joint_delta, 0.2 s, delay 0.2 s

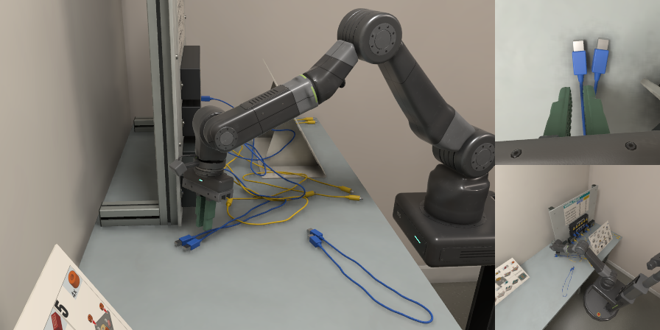R joints -16 55 57 4 61 -31, 715 131 51, 10 10 -99, 70 -71 0, 12. Torso joints 437. Base. Camera 713 1088 613, -9 -91 -40, -100 9 2

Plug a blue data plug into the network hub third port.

R501525501501473497500 B500500500
